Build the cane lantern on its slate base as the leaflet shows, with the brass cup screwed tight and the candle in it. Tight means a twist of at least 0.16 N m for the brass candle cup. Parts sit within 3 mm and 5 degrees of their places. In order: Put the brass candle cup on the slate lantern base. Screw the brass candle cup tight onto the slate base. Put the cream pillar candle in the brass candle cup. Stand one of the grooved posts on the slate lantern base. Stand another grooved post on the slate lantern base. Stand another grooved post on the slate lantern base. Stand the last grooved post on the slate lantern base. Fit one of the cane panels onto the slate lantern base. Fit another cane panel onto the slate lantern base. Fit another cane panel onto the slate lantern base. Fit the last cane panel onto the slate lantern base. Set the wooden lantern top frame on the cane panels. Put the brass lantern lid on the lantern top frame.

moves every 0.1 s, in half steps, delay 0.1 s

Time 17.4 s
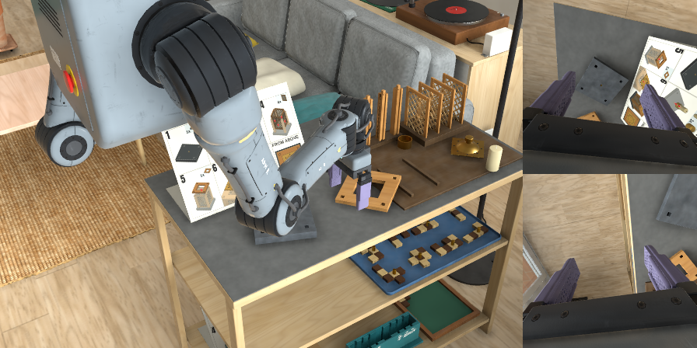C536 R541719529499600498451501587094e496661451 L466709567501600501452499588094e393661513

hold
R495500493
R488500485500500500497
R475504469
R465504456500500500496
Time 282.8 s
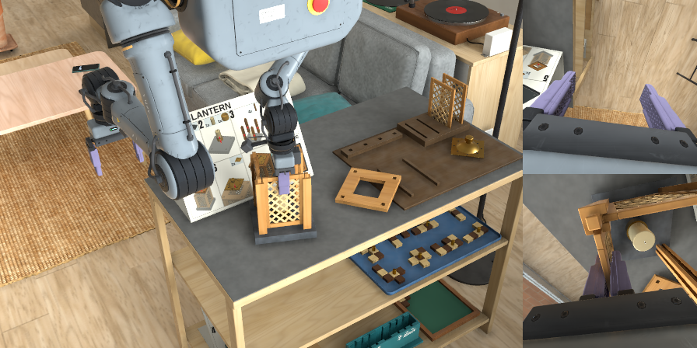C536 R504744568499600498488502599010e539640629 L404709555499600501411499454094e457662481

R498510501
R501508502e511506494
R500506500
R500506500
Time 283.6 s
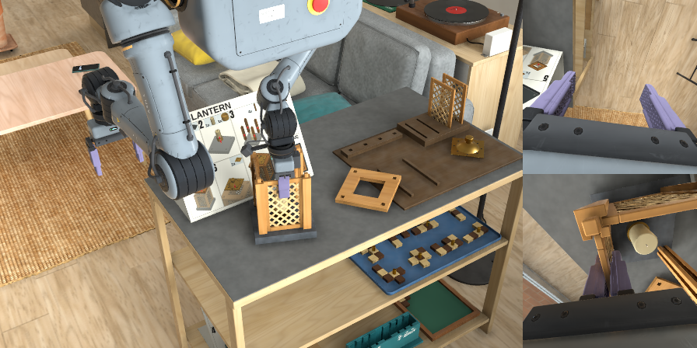C536 R504747568499600498488502599010e541642627 L404709555499600501411499454094e457662481

hold
hold
hold
R500500500500500500517
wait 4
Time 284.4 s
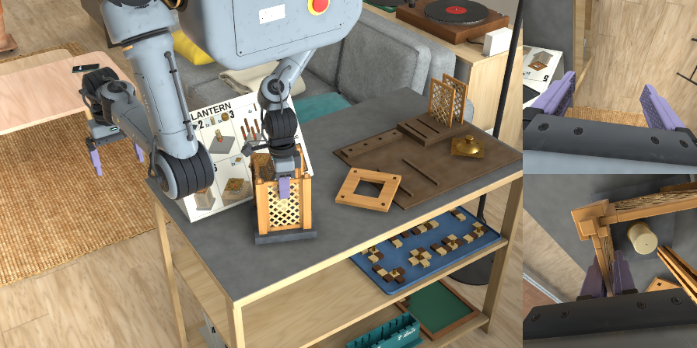C536 R504747568499600498488502599022e541642627 L404709555499600501411499454094e457662481

hold
hold
hold
R500488500
R500474500
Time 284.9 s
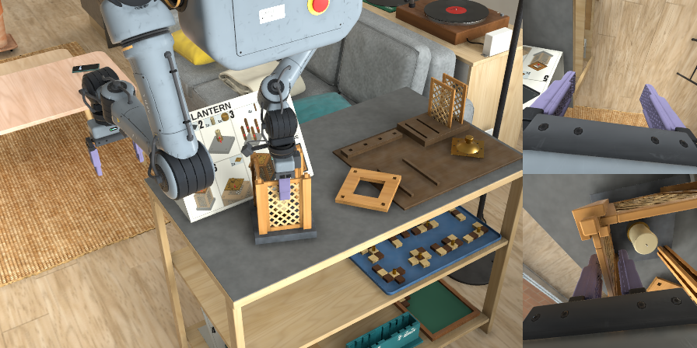C536 R504747568499600498488502599027e541642627 L404709555499600501411499454094e457662481

R500454500
R501438502500500500504
R501426502
R504422505
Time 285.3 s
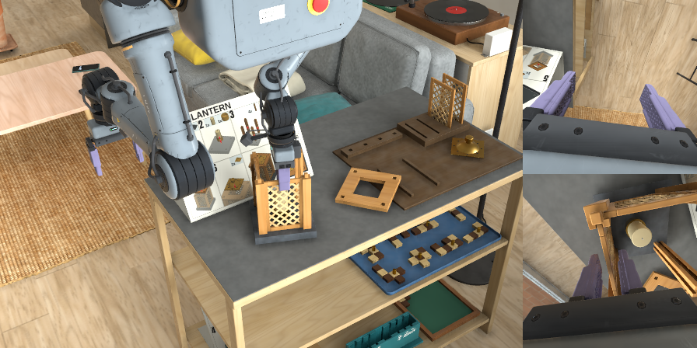C536 R504737568499600498488502599027e543639630 L404709555499600501411499454094e457662481

R516432518500504500500
R536448533502510499500
R554466547502514499500
R560476555500514500500
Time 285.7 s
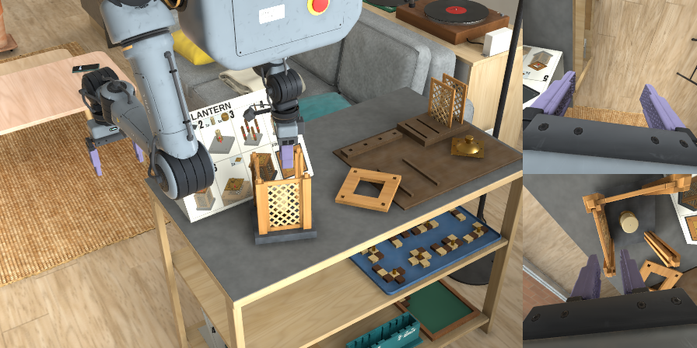C536 R508722572498600498492502600031e547633635 L404709555499600501411499454094e457662481

R565478558500514500503
R563480560500516500500
R562480558500516500500
R561480559500516500500
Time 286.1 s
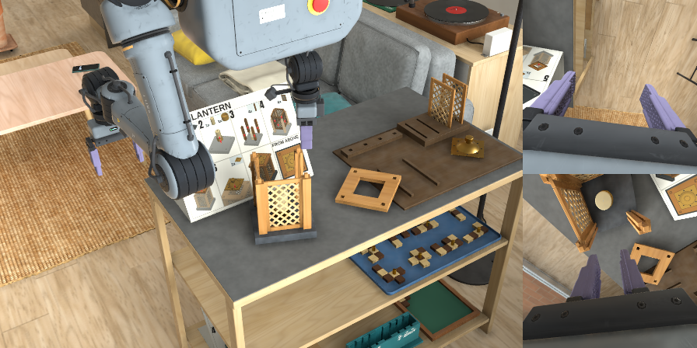C536 R522717585498600498503502600031e570621639 L404709555499600501411499454094e457662481

R562480558500516500495
R562478558500514500500
R564478557500514500500
R562478558500516500506
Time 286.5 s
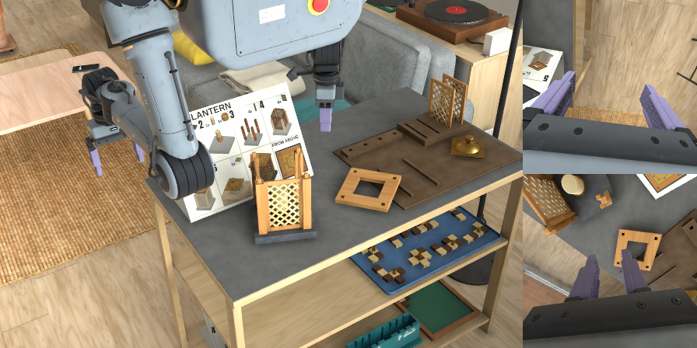C536 R535712598498600499515502599033e594607634 L404709555499600501411499454094e457662481

R562480558500516500500
R561480559500516500500
R562480558500516500500
R561478559502516499500
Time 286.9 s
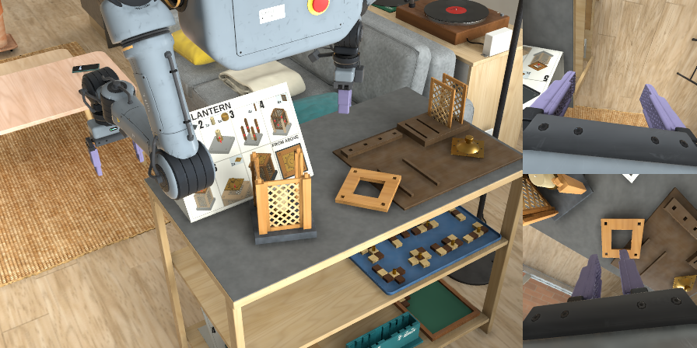C536 R549707611498600499527502596029e611596622 L404709555499600501411499454094e457662481

R561478557502514499500
R561478557500514500500
R564480557500516500500
R561480557500516500500
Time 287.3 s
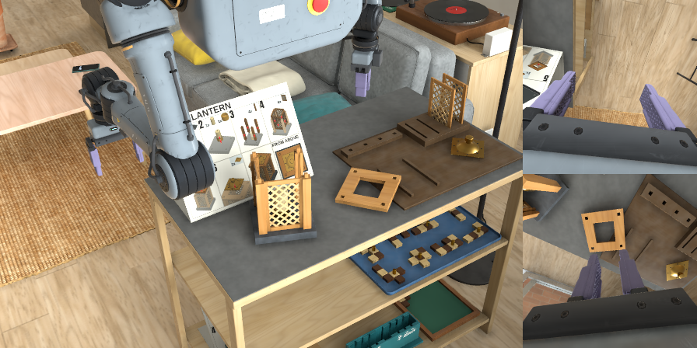C536 R563702624498600499538502592029e621588610 L404709555499600501411499454094e457662481

R561480557500516500500
R562480558499516498500e515494471
R562480558499516498500
R562478558502514499500
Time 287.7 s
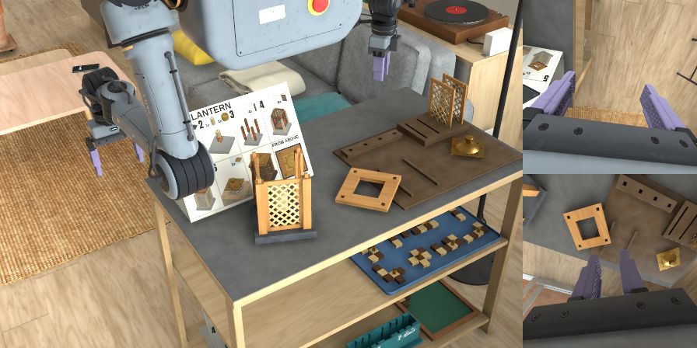C536 R577698637498600499549502587029e625585603 L404709555499600501411499454094e457662481

R565478558502514499500
R562480558500516500500
R561480559500516500500
R561478559500516500500
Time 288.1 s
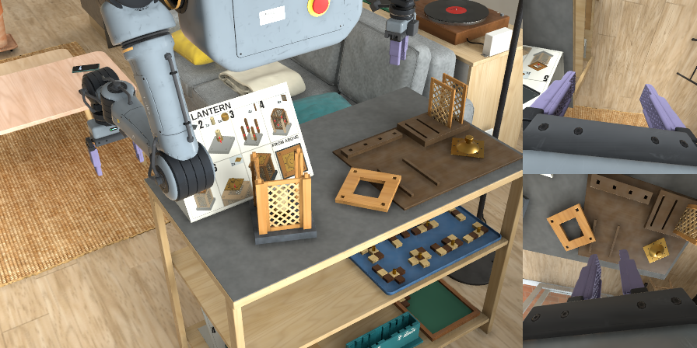C536 R591693650498600500559502580029e626584600 L404709555499600501411499454094e457663481

R562478558500516500500
R561478559502514499500
R561478559502514499500
R561478559499516498504
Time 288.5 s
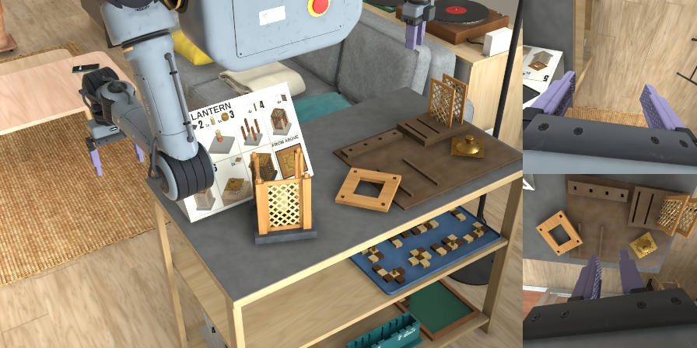C536 R604688663497600500569502573029e625584603 L404709555499600501411499454094e457663481

R561480559499516498500
R561480559500516500500
R564480557502516499500
R562478558502514499504e468504547
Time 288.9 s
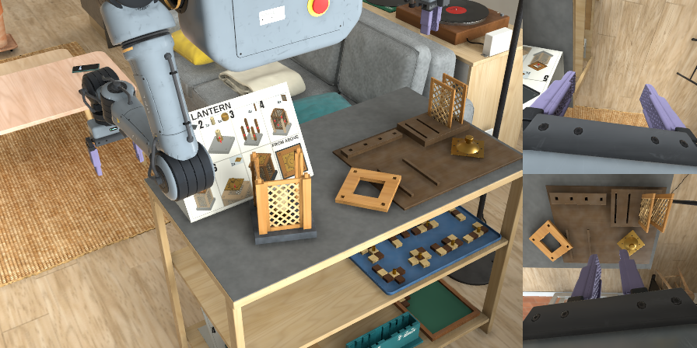C536 R618683676497600500577502564029e621586610 L404709555499600501411499454094e457663481

R562478558500514500497
R561482557500516500500e440510573
R552486548500514497500
R543484540500510497500e420516574
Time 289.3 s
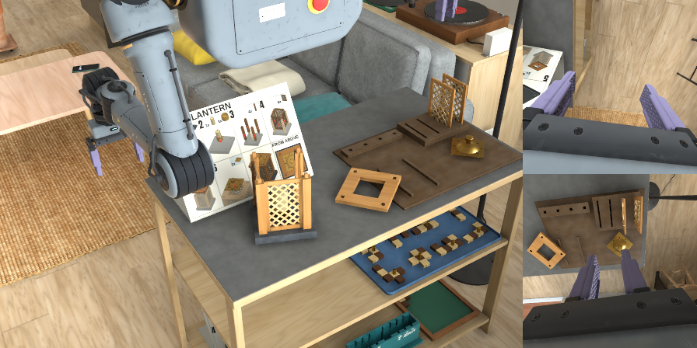C536 R632679689497600500584503554030e611588623 L404710555499600501411499454094e457662481

R534494527499508498500e422526562
R523490523502506499500e439530542
R513492513
hold
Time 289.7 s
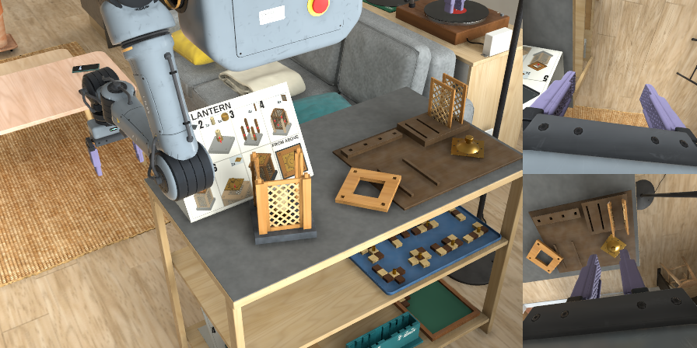C536 R639677696497600500587502549030e595593637 L404709555498600501411499454094e457662481

hold
R500500500
hold
hold
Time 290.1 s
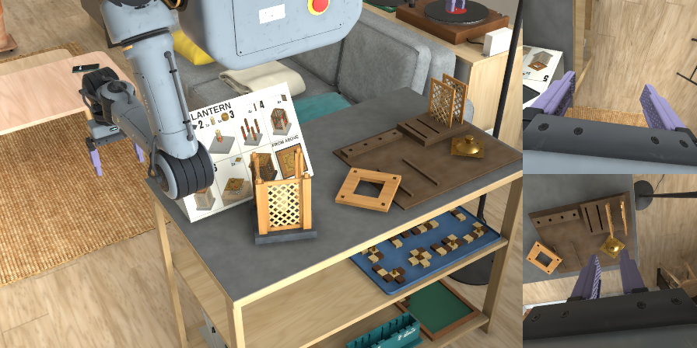C536 R639676696498600501587502549030e594594637 L404709555499600501411499454094e457662481

R500504500e496508501 L500504500
R500512500e494516502 L500512500e500512500
R500522500e498524501 L500520500e500522500
R502530499e500532500 L500530500e500532500
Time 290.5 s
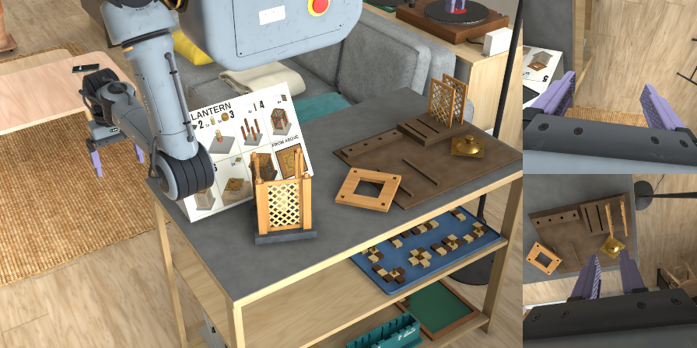C536 R639677696498600501587502549030e593595637 L404711555499600501411499454094e457663481

R500540500e500538500 L500540500e500538500
R500548500e500544500 L500548500e500540500
R500550500e500544500 L500550500e502540499
R500542500e500540500 L500544500e500540500
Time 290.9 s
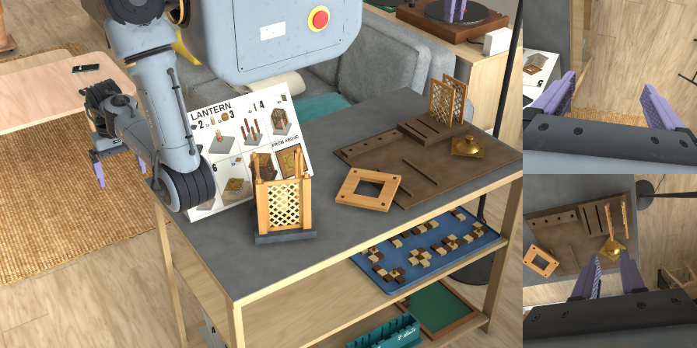C536 R639688696498600500587502548030e593606637 L404721555499600501411499454094e457673481

R500538500e500538500 L500538500e500540500
R501538502e500538500 L500538500e500540500
R500542500e500540500 L500542500e500540500
R500540500e500540500 L500540500e500540500
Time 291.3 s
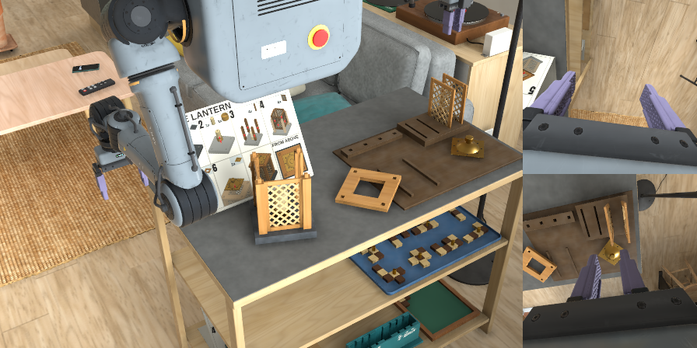C536 R639696696498600501587502548030e593613637 L404729555499600501411499454094e457680481

R500538500e500540500 L500538500e500540500
R500538500e500538500 L500538500e500540500
R500540500e500540500 L500540500e500540500
R500538500e500540500 L500538500e500540500
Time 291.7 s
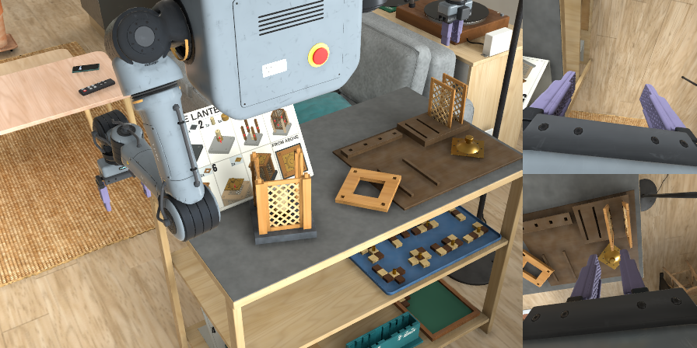C536 R639705696498600501587502549030e594622637 L404738555499600501411499454094e457689481

R500538500e500540500 L500538500e500540500
R500540500e500540500 L500540500e500540500
R500540500e500540500 L500540500e500540500
R500542500e500540500 L500542500e500540500
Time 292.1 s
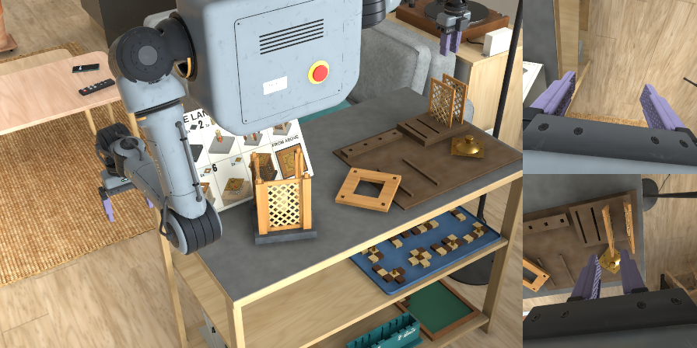C536 R639714696498600501587502549030e593631637 L404747555499600501411499454094e457698481

R500540500e500540500 L500540500e500540500
R500540500e500540500 L500540500e500540500
R500538500e500538500 L500538500e500540500
R500538500e500540500 L500540500e500540500
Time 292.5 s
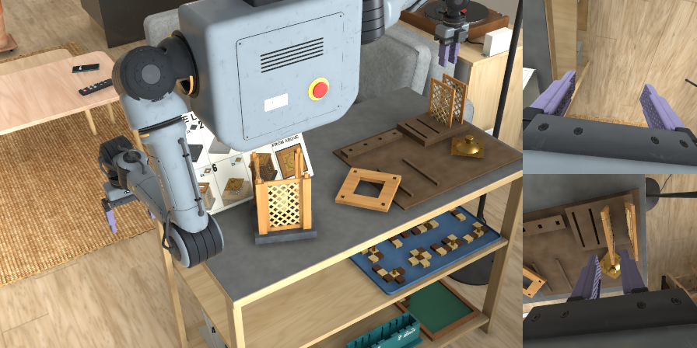C536 R639723696498600501587502549030e593640637 L404756555499600501411499454094e457707481

R500536500e500538500 L500536500e500540500
R500528500e500534500 L500526500e500540500
R500516500e500522500 L500516500e500528500
hold
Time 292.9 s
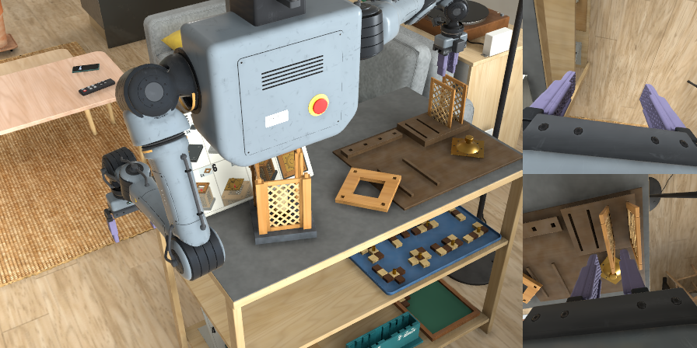C536 R639730696498600501587502549030e594648637 L404764555499600501411499454094e457716481

hold
R500502500
R500504500
hold
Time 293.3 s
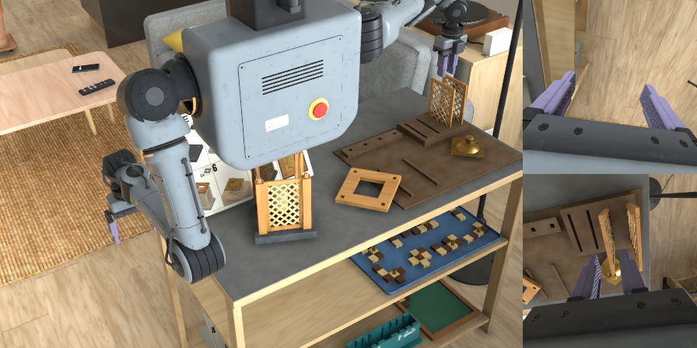C536 R639731696498600501587502548030e594649637 L404764555499600501411499454094e457717481

hold
R500506500
R498514501
R498524501
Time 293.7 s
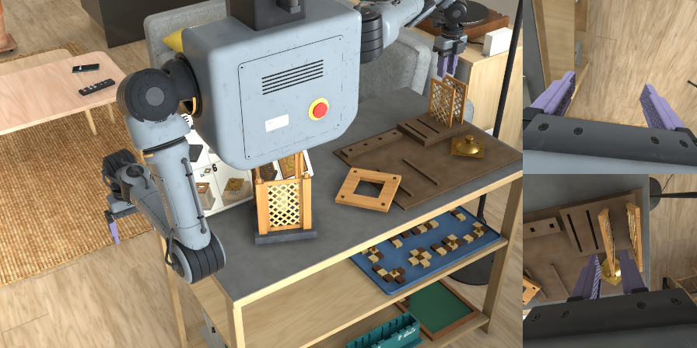C536 R639732696498600501587502549030e593649637 L404764555499600501411499454094e457717481

R500532503500498497500
R500540503
R501544504
R502546503
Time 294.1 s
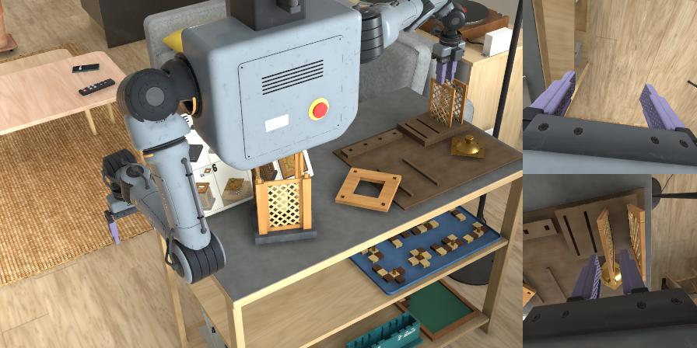C536 R639738697499600500587501549030e593653637 L404764555499600501411499454094e457717481

R503544500
R503540500
R501532502
R498522501
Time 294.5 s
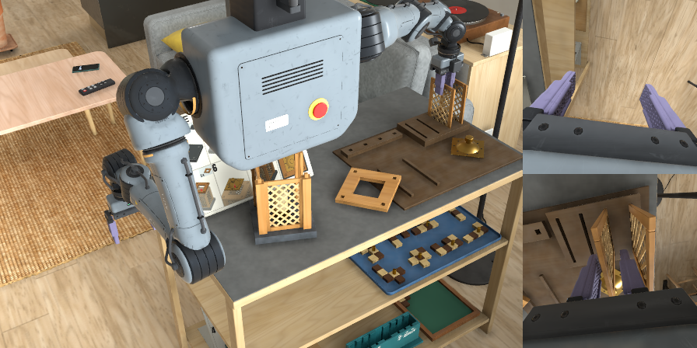C536 R640748697499600500587501549030e592659636 L404764555499600501411499454094e457717481

R501514502
hold
hold
hold
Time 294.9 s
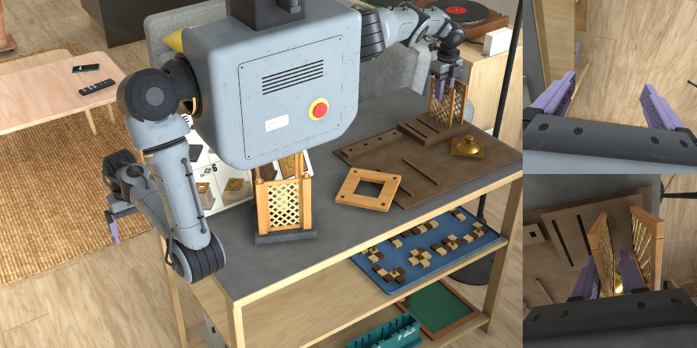C536 R640752697499600500587501549030e591662635 L404764555499600501411499454094e457717481

hold
R500500500500500500493
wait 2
R500500500500500500504
hold
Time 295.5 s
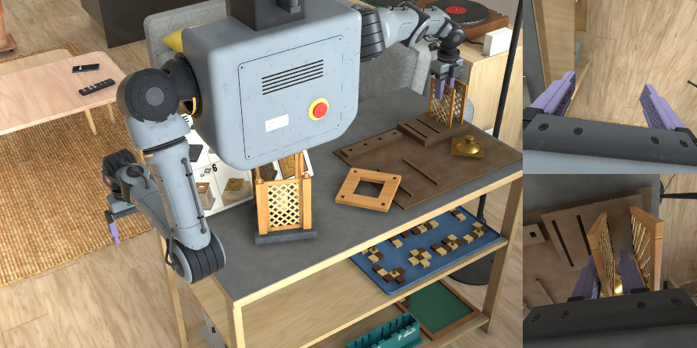C536 R640752697499600501587501549023e591662635 L404764555499600501411499454094e457717481

R500500500500500500493
hold
hold
hold
R500500500500500500493
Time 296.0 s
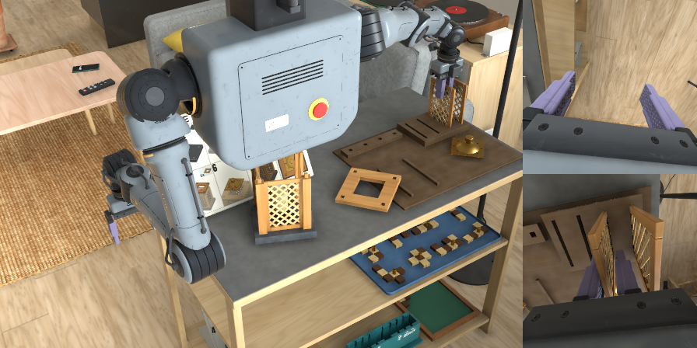C536 R640752697499600501587501549016e591662635 L404764555499600501411499454094e457717481

R500500500500500500494
R500500500500500500495
R500500500500500500496
hold
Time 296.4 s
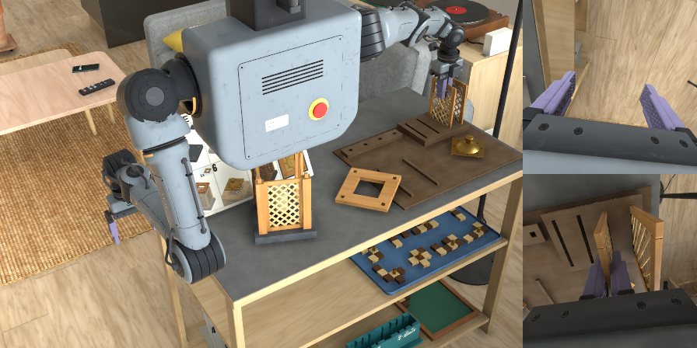C536 R640752697499600501587501549010e591662635 L404764555499600501411499454094e457717481

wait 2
R500498500 L500498500
R500490500e500492500 L500490500e500492500
R500480500e500482500 L500480500e500480500
R498470501e500472500 L500472500e500468500
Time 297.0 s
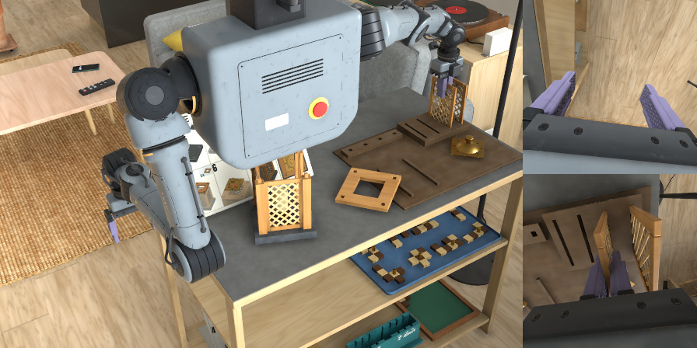C536 R640750697499600501587501549009e591661636 L404763555499600501411499454094e457716481

R500462500e500462500 L500464500e500462500
R500454500e503454500 L500454500e497460500
R500450500e501452502 L500448500e497460500
R500454500e500458500 L500454500e500460500
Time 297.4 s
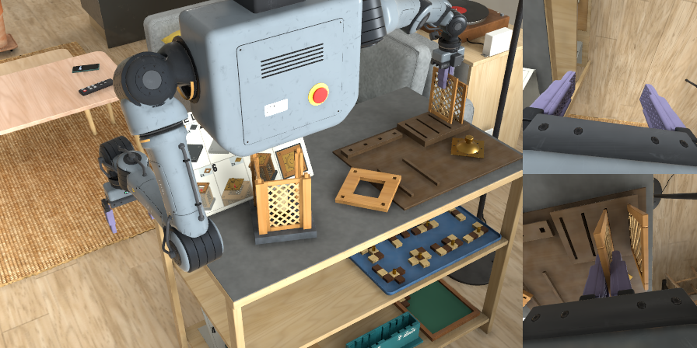C536 R639741697499600501587501549009e591653636 L404753555499600501411499454094e457709481

R500460500e500460500 L500462500e501460502
R502462499e500460500 L500462500e500460500
R500458500e500460500 L500460500e500460500
R500460500e500462500 L500462500e500460500
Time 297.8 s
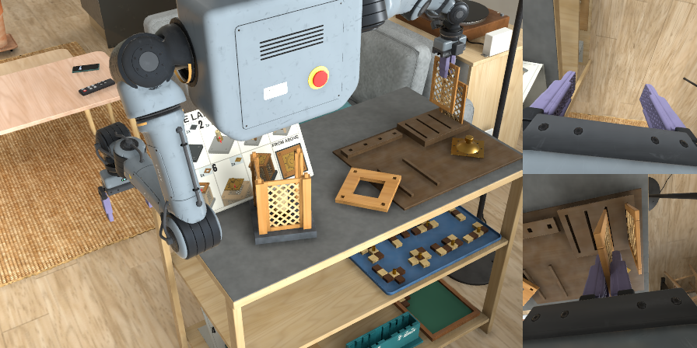C536 R640731697499600500587501549009e591643636 L404744555499600501411499454094e457700481

R500460500e500460500 L500460500e500460500
R500462500e502460499 L500462500e500460500
R500460500e502460499 L500460500e500460500
R500458500e500460500 L500458500e500460500
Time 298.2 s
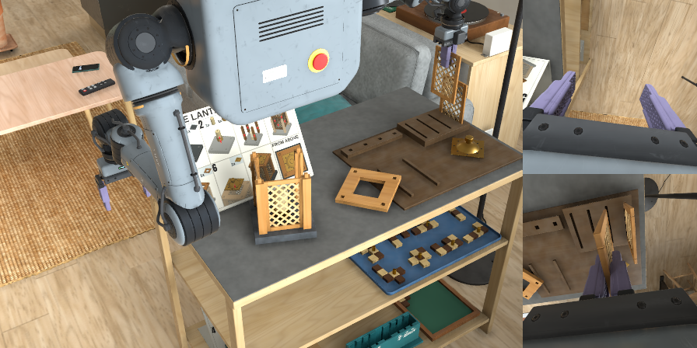C536 R640722697499600500587501549009e591634636 L404735555499600501411499454094e457691481

R500460500e500462500 L500462500e500460500
R500462500e500462500 L500462500e500460500
R500462500e502460499 L500460500e500460500
R500462500e500460500 L501462502e500460500
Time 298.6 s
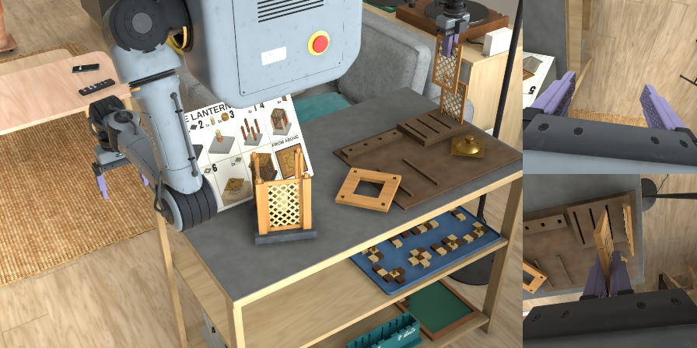C536 R640713697499600501587501549009e591626636 L404726555499600501411499454094e457682481

R500460500e500460500 L501462502e500460500
R500460500e500460500 L500460500e500460500
R500460500e500462500 L500460500e500460500
R500460500e500460500 L500460500e500460500
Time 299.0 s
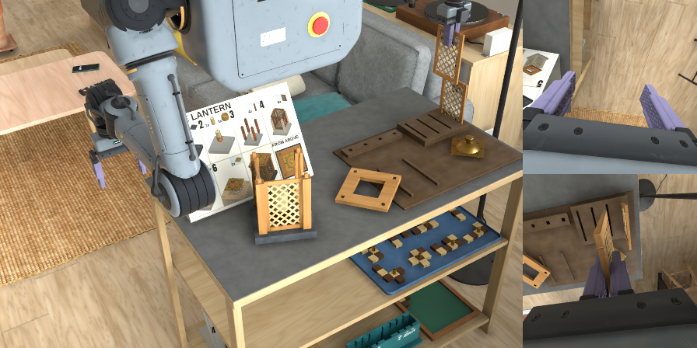C536 R640703697499600501587501549009e591614636 L404716555499600501411499454094e457671481

R500462500e500462500 L500462500e500460500
R500470500e500468497 L500470500e502460499
R500480500e500478497 L500482500e503468500
L500492500
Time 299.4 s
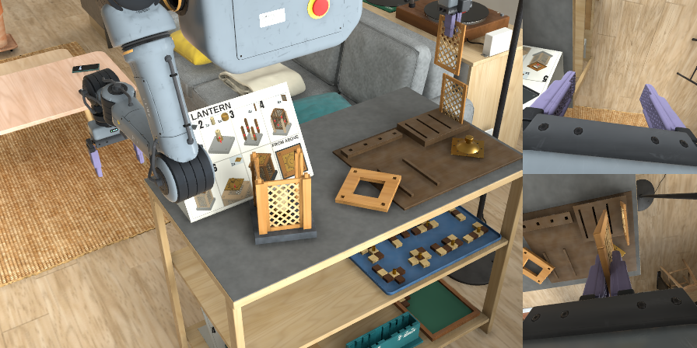C536 R639697697499600501587501549009e591608636 L404710555499600501411499454094e457664481

hold
hold
hold
hold
R491500492500498500500
